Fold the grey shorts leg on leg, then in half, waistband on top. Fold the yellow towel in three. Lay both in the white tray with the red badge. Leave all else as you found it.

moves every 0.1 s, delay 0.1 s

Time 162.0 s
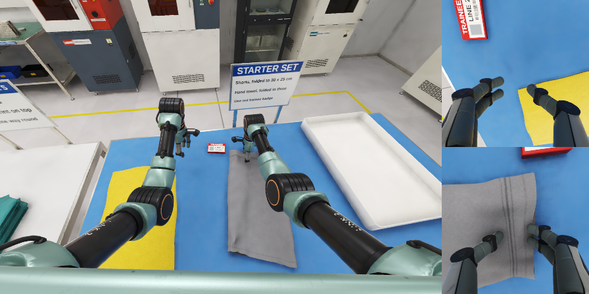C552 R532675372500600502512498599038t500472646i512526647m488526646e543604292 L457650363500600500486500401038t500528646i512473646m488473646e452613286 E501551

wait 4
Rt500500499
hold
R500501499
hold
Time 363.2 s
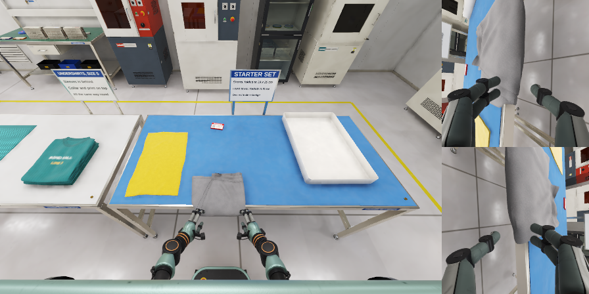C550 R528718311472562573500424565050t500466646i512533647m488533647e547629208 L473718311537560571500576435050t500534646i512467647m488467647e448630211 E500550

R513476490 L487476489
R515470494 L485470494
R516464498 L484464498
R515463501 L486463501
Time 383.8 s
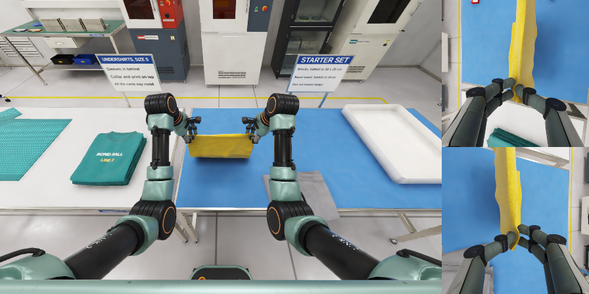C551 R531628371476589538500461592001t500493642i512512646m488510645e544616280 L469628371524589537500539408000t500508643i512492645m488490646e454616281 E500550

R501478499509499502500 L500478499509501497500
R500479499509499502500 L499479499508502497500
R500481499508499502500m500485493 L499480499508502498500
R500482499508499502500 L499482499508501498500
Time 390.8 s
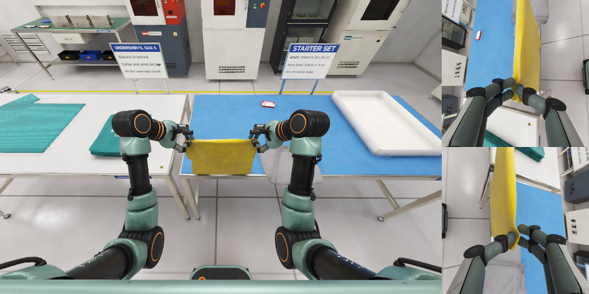C551 R530620351461580546500451587001t500493642i512512646m488509645e549626265 L469620352543579545500549413000t500507643i512492645m488490646e447626266 E500550

R499522493492500499500 L500522492492500501500
R500521495492500499500 L500520495493500501500
R500519497493501499500 L500520497494500501500
R500519498494501499500 L500519498494499501500
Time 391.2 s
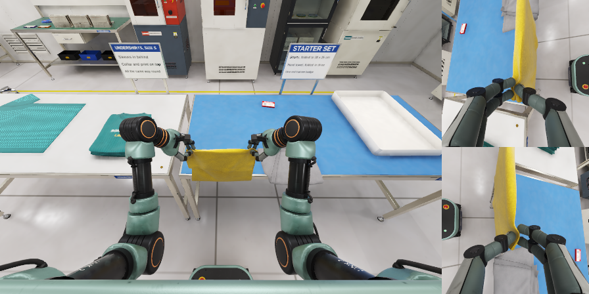C551 R530630349462585536500461592001t500493643i512511646m488509645e549627264 L469630349542584535499539408000t500507643i512492645m488490646e447627264 E500550

R499519498495500499500 L500519498494499501500
R500518498495500499500 L500519498495500501500
R500518498495500499500 L500519498495500501500
R500518498495501499500t500516492 L500518498495499501500
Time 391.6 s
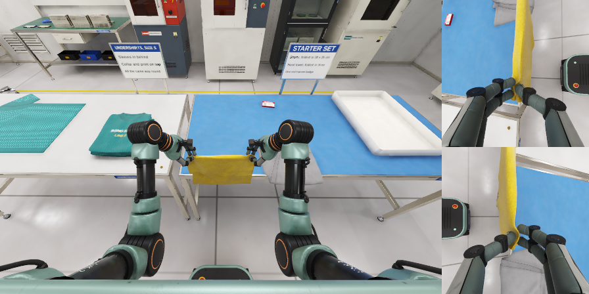C551 R530637348464588530500468595001t500492643i512511646m488509645e548627263 L469637349540587529499532405000t500508643i512492645m488490646e447628263 E500550

R500518498496501499500 L500517498495499501500
R500516499496500499500 L500516499496500501500
R500514499496500499500 L500514499497500501500
R500513499497500498500i500484493 L500514499497500501500
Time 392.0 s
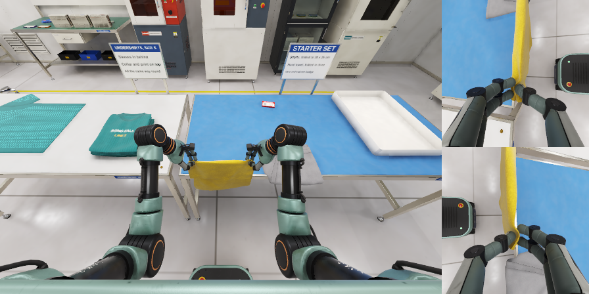C551 R530645348465591524500475597001t500492643i512511646m488509645e548627262 L469645348539589523500525403000t500508643i512492645m488490645e447628263 E500550

R499512499498500499500 L500512499497500501500
R499510499498500499500 L500510499
R500506498 L500506499
hold
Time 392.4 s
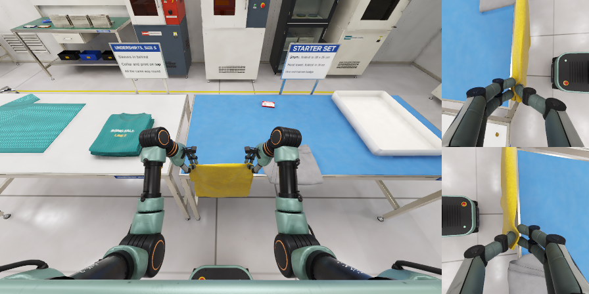C551 R530651348467592520500479598001t500492643i512511646m488509645e548627262 L469651348538591519499521402000t500508643i512492645m488491645e447628263 E500550

hold
hold
hold
hold
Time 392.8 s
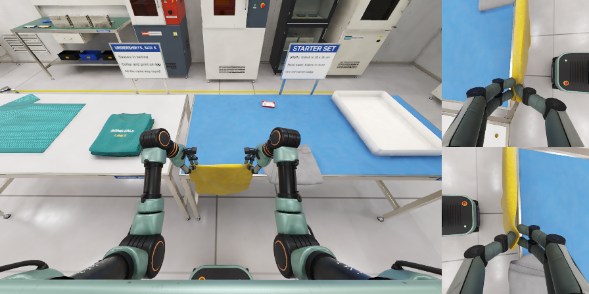C551 R530652348467592520500479598001t500492643i512511646m488509645e548627262 L469652348538590519499521402000t500508643i512492645m488491645e447628262 E500550

hold
R501498499
L500498499499500500500
hold
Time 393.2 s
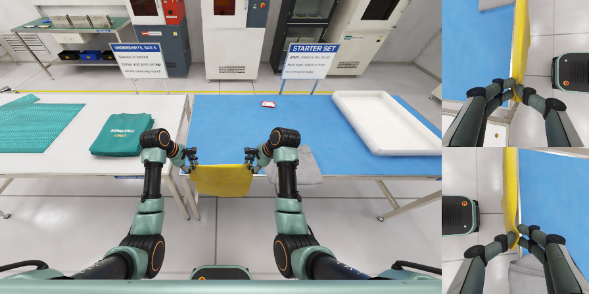C551 R530652348467592520500479598001t500492643i512511646m488509645e548627262 L469652348538591519499521402000t500508643i512492645m488491645e447628263 E500550

L500499499
hold
hold
hold
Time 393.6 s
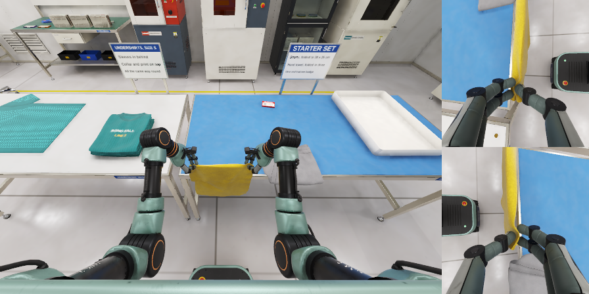C551 R530652348467592520500479598001t500492643i512511646m488509645e548627262 L469652348538591519499520402000t500508643i512492645m488491645e447628263 E500550

hold
hold
hold
hold
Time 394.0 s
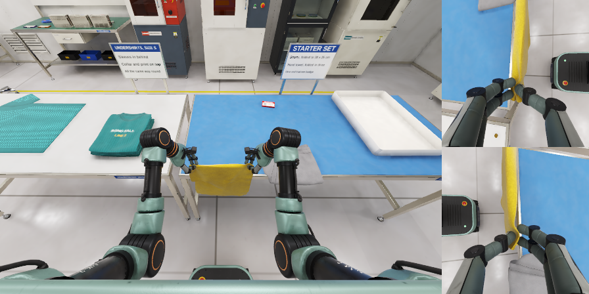C551 R530652348467592520500479598001t500492643i512511646m488509645e548627262 L469652348538591519499520402000t500508643i512492645m488491645e447628263 E500550

hold
hold
hold
hold
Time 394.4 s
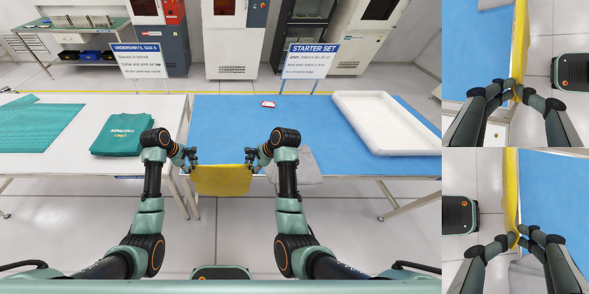C551 R530652348467592520500479598001t500492643i512511646m488509645e548627262 L469652348538591519499520402000t500508643i512492645m488491645e447628263 E500550

hold
hold
hold
hold
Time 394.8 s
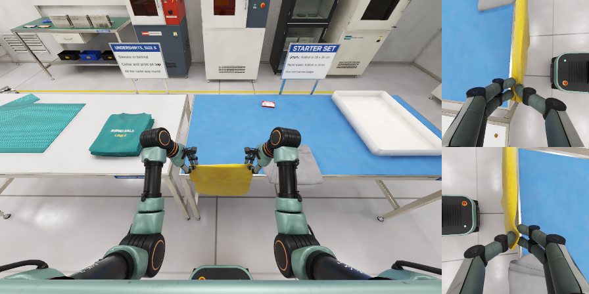C551 R530652348467592520500479598001t500492643i512511646m488509645e548627262 L469652348538591519499520402000t500508643i512492645m488491645e447628263 E500550

hold
hold
hold
hold
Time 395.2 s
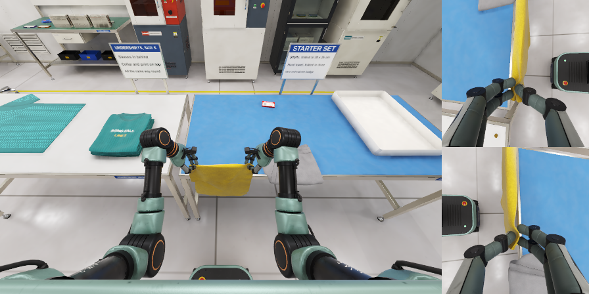C551 R530652348467592520500479598001t500492643i512511646m488509645e548627262 L469652348538591519499520402000t500508643i512492645m488491645e447628263 E500550

hold
R500499503499501500500 L500499503500499501500
R500499508498501499500 L500499508499499501500
R500500512498501499500 L500500512498499502500
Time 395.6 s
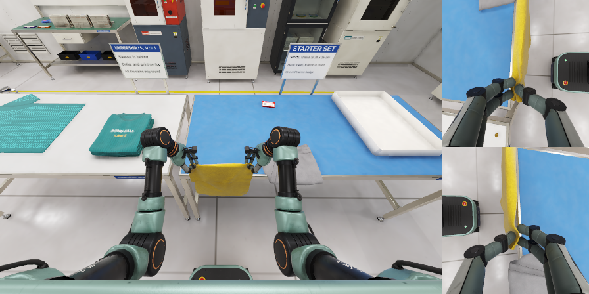C551 R530652350468593519501481598001t500492643i512511646m488509645e548626265 L469652350537591518500520402000t500508643i512493645m488491645e448627265 E500550

R500500513498500498500 L499500514498499503500
R500500515498500497500 L500500514498499503500
R500499515498501497500 L501499515498500504500
R500499516499501496500 L500499516499500505500
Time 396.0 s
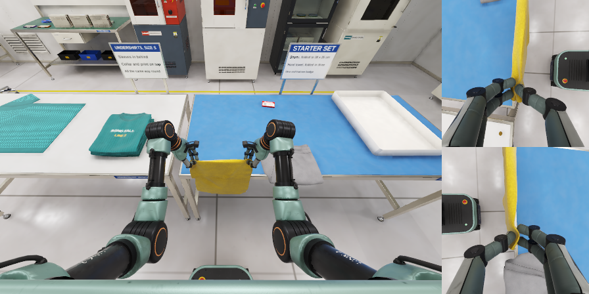C551 R530652356471594515501484599001t500492643i512511646m488509645e547623271 L469653357532593515500516401000t500508643i512493645m488491645e449623272 E500550

R500500518499501495500 L500499517499499505500
R500500519499501494500 L500499518499499505500
R500499519499501494500 L500499519499499505500
R499499520500501494500 L500499520500499505500
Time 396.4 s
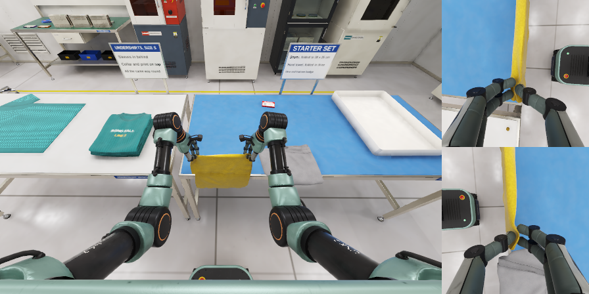C551 R530653363478597514501486599001t500492643i512511646m488509645e546619277 L469653364526596514500515401000t500508643i512493645m488491645e451619278 E500550

R499499520500501495500 L500499521500499505500
R500499520500501495500 L500499520500499505500
R501499520500501495500 L500499520500499504500
R500499520501501496500 L500499520501499504500
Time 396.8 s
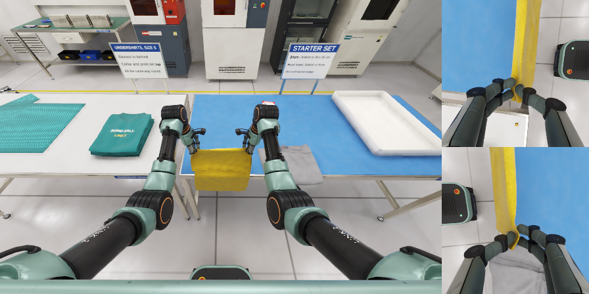C551 R530653374487598513501487599001t500492643i512511646m488509645e544610287 L469653374518597513500514401000t500508643i512493645m488491645e452610288 E500550

R500499520501500496500 L500499520502499505500
R500499520502500496500 L500499520502499505500
R500499520503501496500 L500499520503500505500
R500499519503501497500 L500498519503500504500
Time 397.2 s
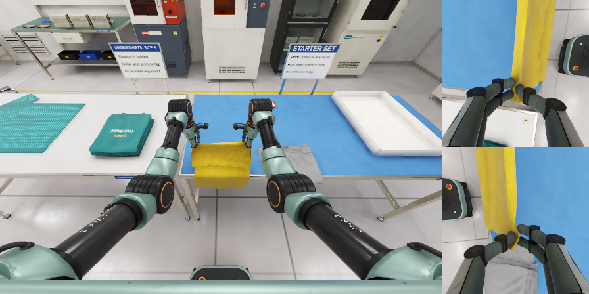C551 R530654383493599515501485599001t500492643i512511646m488509645e544602295 L469654384511598516500516401000t500508643i512493645m488491645e453602295 E500550

R500499519504500498500 L500498518504499504500
R501499518505500500500 L499499517505499503500
R502498516505500502500 L500499516505499502500
R502498515505500503500 L499498516505499501500
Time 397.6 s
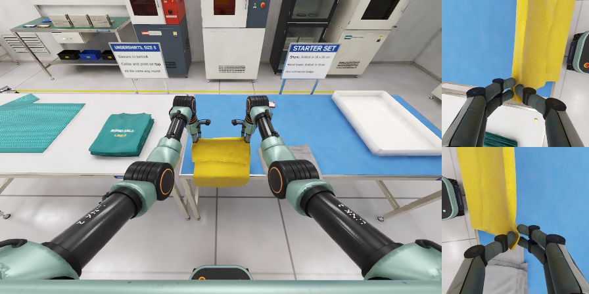C551 R530654392493598521501479598001t500492643i512511646m488509646e545594300 L470654392506597522500522402000t500508643i512493645m488491645e454595300 E500550

R501499514505499504500 L499498515505500500500
R501499513505499503500 L499499513505500500500
R501498512505499503500 L499499511504500500500
R501498510504500502500i500484492 L499498509504500500500
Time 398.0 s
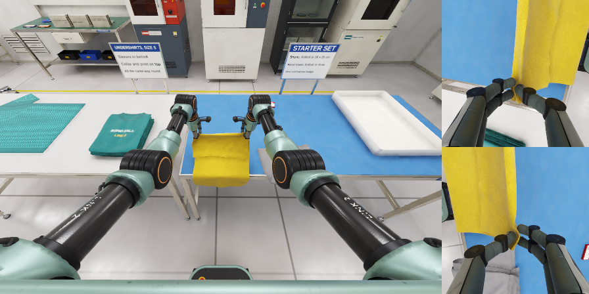C551 R530654399489595527500472596001t500492643i512511646m488509646e547588303 L470654399506596528500528404000t500508643i512493645m488490645e453588304 E500550

R501498508503500501500 L499498507504500500500
R501498503502500500500 L499498503
hold
hold
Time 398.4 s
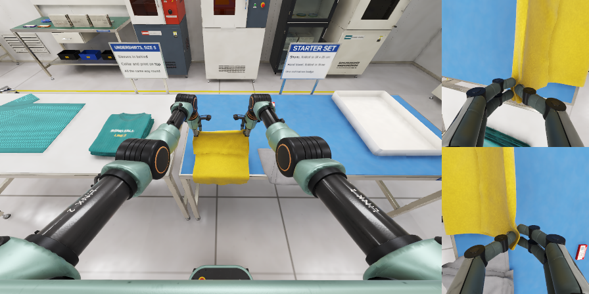C551 R530654402488595530501470595001t500492643i512511646m488509646e547582306 L470654402506595531500531405000t500508643i512493645m488490646e453583306 E500550

hold
hold
hold
hold
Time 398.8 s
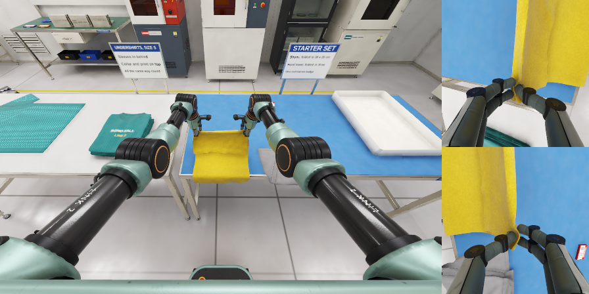C551 R530654402488595530501470595001t500492643i512511646m488509646e547582306 L470654402506595531500531405000t500508643i512493645m488490646e453583306 E500550

hold
hold
hold
L499498496
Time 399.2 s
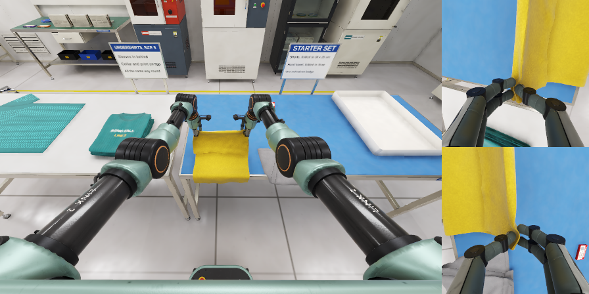C551 R530654402488595530501470595001t500492643i512511646m488509646e547582306 L470654402506595531500531405000t500508643i512493645m488490645e453583306 E500550

hold
hold
L499498496
hold
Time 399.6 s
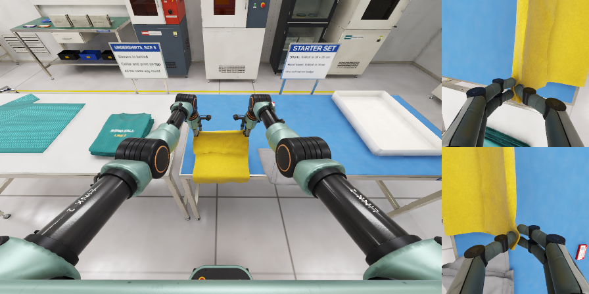C551 R530654402488595530501470595001t500492643i512511646m488509646e547582306 L470654402506595531500531405000t500508643i512493645m488490646e453583306 E500550

hold
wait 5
R501498498503500500500 L499498499503501498500
R501497501506500500500 L499498501506501497500
R500498502508500499500 L499499502508501499500
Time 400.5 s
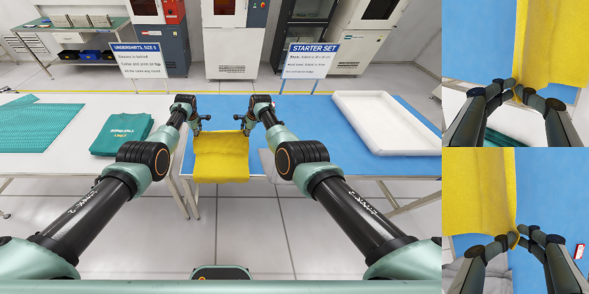C551 R530654403488593534501466594001t500493643i512511646m488509646e547587304 L470654403509593535500535406000t500507643i512493645m488490646e452588304 E500550

R500497504509501498500 L499498504509500501500
R500498504509501497500 L500499505509499502500
R500498506510502496500 L500499505509499502500
R500499505509502497500 L500498504508499501500
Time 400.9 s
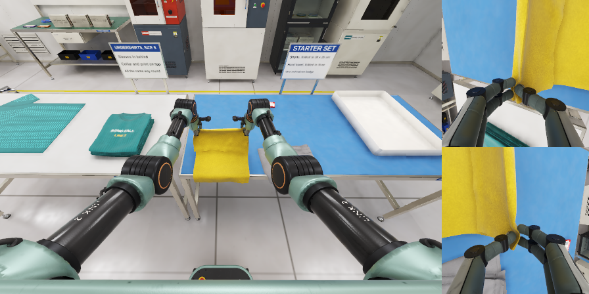C551 R530653406491589545500455589000t500493643i512511646m488510646e546593301 L470654406507589545500545411000t500507643i512493645m488490646e453593301 E500550

R500498503507501498500 L500498503507499501500
R500498501 L500498501
hold
hold
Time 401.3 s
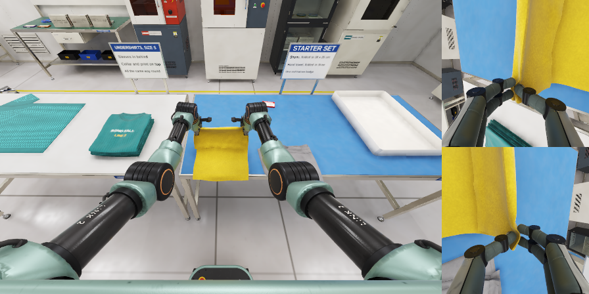C551 R530653408494586551500448586000t500493643i512511646m488510646e544597298 L470653408506586551500552414000t500507643i512492645m488490646e454597299 E500550

hold
L499499498
hold
hold
R501498498
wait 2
R501498495 L500498495
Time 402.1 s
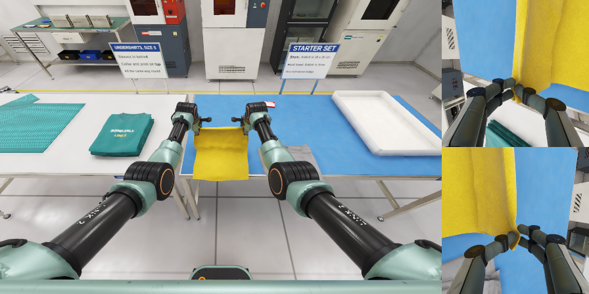C551 R530653408494586551501449586000t500493643i512511646m488510646e544597298 L470654408506586551500551414000t500507643i512492645m488490646e454597299 E500550

R501498492499500499500 L500498492499500501500
R500498489498500499500 L500498489498500501500
R500498488497500500500 L499497488497500500500
R500498487497501500500 L499499487497500500500
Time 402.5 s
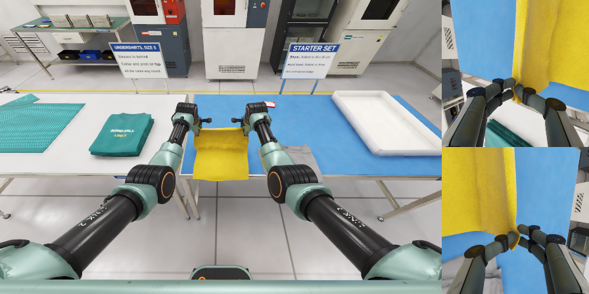C551 R530653405495587550500450587000t500493643i512511646m488510646e544600296 L470653405505587550500550413000t500507643i512492645m488490646e454600296 E500550

R500499487497501499500 L499499487497500500500
R500499486497500499500 L500498486497500500500
R501498486497500500500 L500498486497500500500
R501498486497500500500 L500499486497500500500
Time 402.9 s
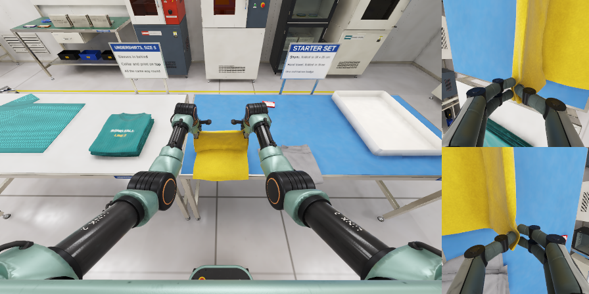C551 R530653400496589546500454589000t500493643i512511646m488510646e543603293 L470653400506589546500546411000t500507643i512492645m488490646e455604293 E500550

R500499486 L499500487
R500500487498500500500 L499499488498500500500
R500500488498500500500 L499500488498500500500
R501499490498500500500 L500499490498500500500
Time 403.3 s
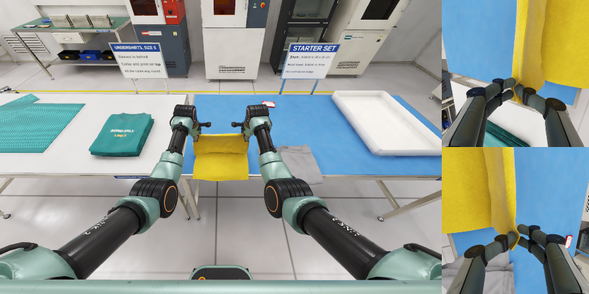C551 R530653395495590543500457590000t500493643i512511646m488510646e542607290 L470653395506590542500543410000t500507643i512493645m488490646e456607290 E500550

R501500491 L500500491
L500499495
hold
hold
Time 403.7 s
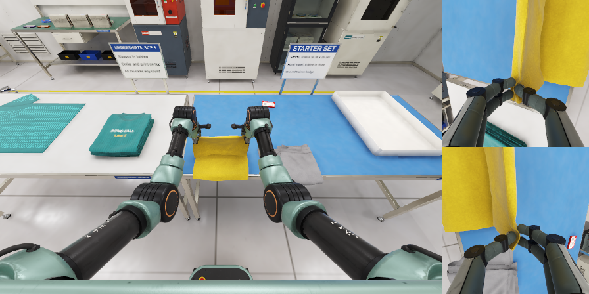C551 R530654392495591541500459591000t500493643i512511646m488510646e542608289 L470654392506591541500541409000t500507643i512493645m488490646e456608289 E500550

hold
hold
hold
hold
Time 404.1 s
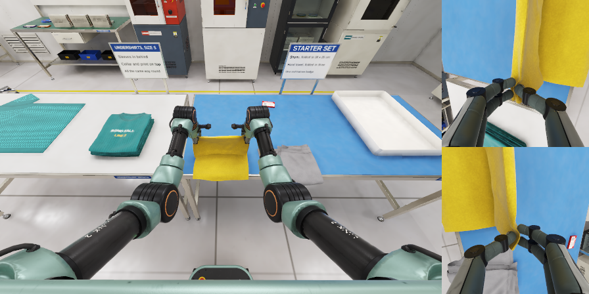C551 R530654392495591541500459591000t500493643i512511646m488510646e542608289 L470654392506591541500541409000t500507643i512493645m488490646e456608289 E500550

hold
hold
hold
hold
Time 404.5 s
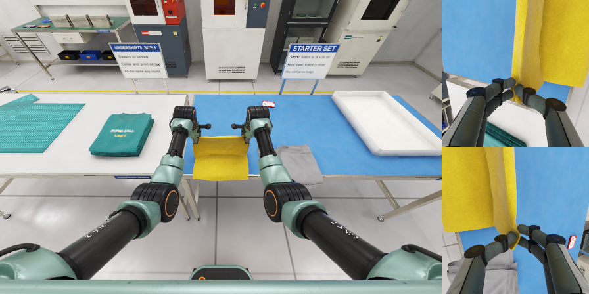C551 R530654392495591541500459591000t500493643i512511646m488510646e542608289 L470654392506591541500541409000t500507643i512493645m488490646e456608289 E500550

hold
hold
hold
hold
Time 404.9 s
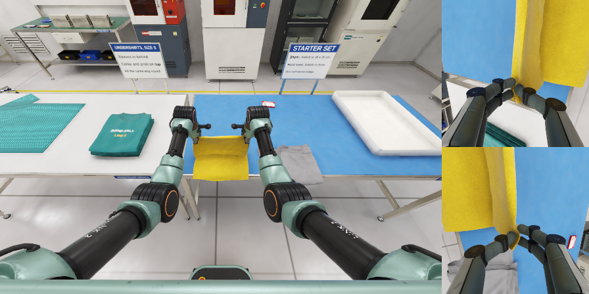C551 R530654392495591541500459591000t500493643i512511646m488510646e542608289 L470654392506591541500541409000t500507643i512493645m488490646e456608289 E500550

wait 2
R500500500 L500500501
R500502502499500500500 L500501503499500501500
R500502505 L499502505
R500503506498500500500 L499503506499500500500
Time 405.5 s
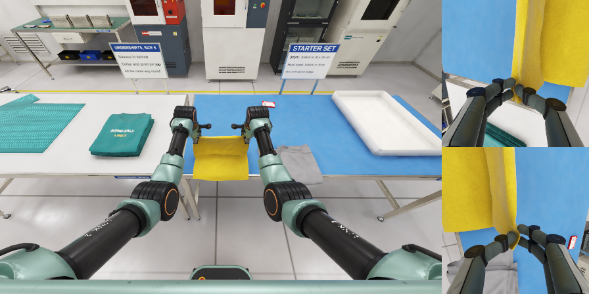C551 R530654393495591541500459591000t500493643i512511646m488510646e542607290 L470655393505591540499540409000t500507643i512493645m488490646e456607291 E500550

R500504506 L500503505498500500500
R500503505499500500500 L500502505498500500500
R500502504499500500500 L500502504
R500501502 L499502503499499500500
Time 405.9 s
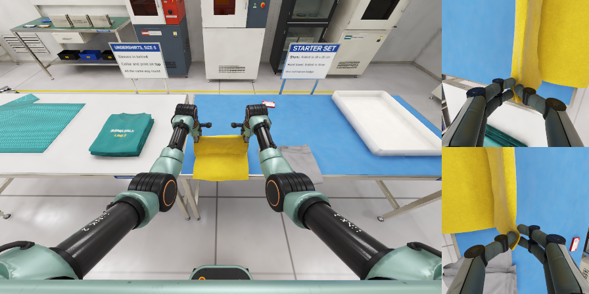C551 R530657396495592538500462592000t500493643i512511646m488510646e543601295 L470657396505592538499538407000t500507643i512493645m488490646e455601295 E500550

R500500501
R500499499 L500499499500500500500
hold
hold
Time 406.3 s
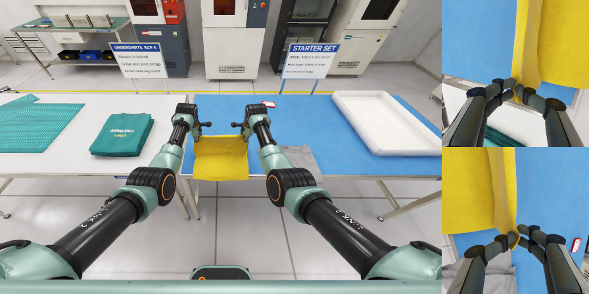C551 R530657397495592538500462593000t500493643i512511646m488510646e543600295 L470657397505593537500537407000t500507643i512493645m488490646e455600296 E500550

hold
hold
hold
hold
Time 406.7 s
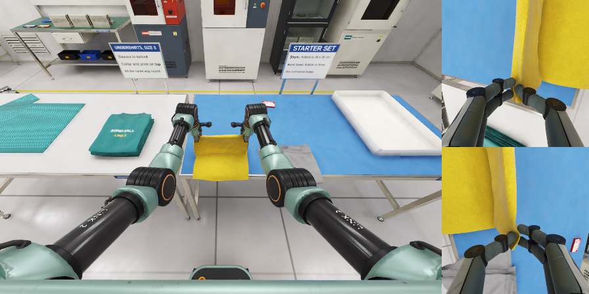C551 R530657397495592538500462593000t500493643i512511646m488510646e543600295 L470657397505593537500537407000t500507643i512493645m488490646e455600296 E500550

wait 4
R500500496500500501500 L499499495
R501502493 L499501493501500500500
R501503491 L500502491
R501503490501500500500 L500503490502500500500
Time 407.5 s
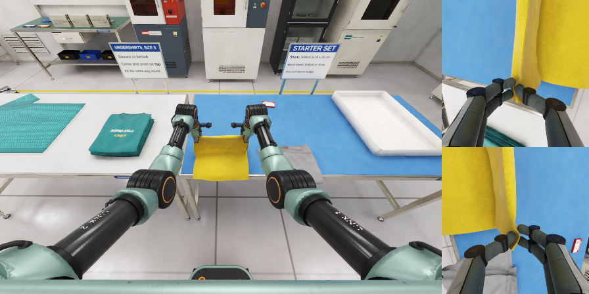C551 R530658396494592538501462593000t500493643i512511646m488510646e543603293 L470658396505593538500538407000t500507643i512493645m488490646e455603294 E500550

R500503490502500500500 L500503490
R500504489502500500500 L499504490502500500500
R500505490502500500500 L499504490502501499500
R500506490502500500500 L500506489502501499500
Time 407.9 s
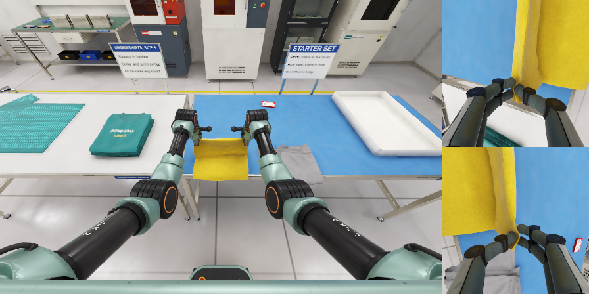C551 R530660392494591540501460592000t500493643i512511646m488510646e542609288 L470660392506591540500540408000t500507643i512493645m488490646e456609289 E500550

R500506490503500500500 L499506490503501498500
R501507489503499501500 L499507489503501497500
R501507488503498503500 L499507489504502496500
R501507489504498504500 L499507489504503495500
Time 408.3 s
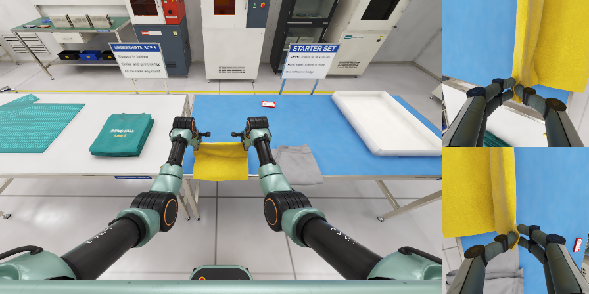C551 R530663388493590543500457590000t500493643i512511646m488510646e542614282 L470663388510590543499544410000t500507643i512493645m488490646e455615282 E500550

R501509488504498505500 L499509489504503494500
R501509489504498505500 L499509489504503494500
R501509488504497505500 L499509488504503495500
R500508488504497505500 L499508488504502496500
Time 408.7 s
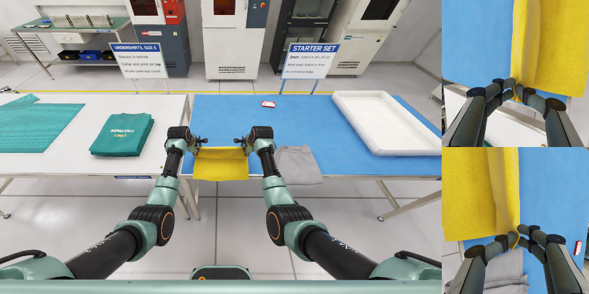C551 R530668384485586548501451587000t500493643i512511646m488510646e545620275 L470667384519586548499549413000t500507643i512493645m488490646e452620275 E500550

R501509488504498504500 L500509488504502496500
R501509489504498503500 L500509488504502497500
R500509488504499502500 L500509488504501498500
R500509488504499502500 L500509489504501498500
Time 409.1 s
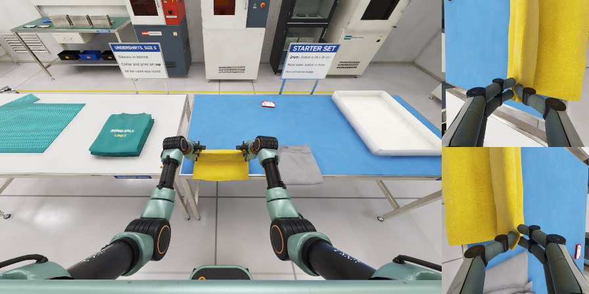C551 R530672379479582552500446584000t500493643i512511646m488510646e546625268 L470672379525582552499554416000t500507643i512493645m488490646e450625268 E500550

R500504493503499501500 L500505493503501499500
R500501497
hold
hold
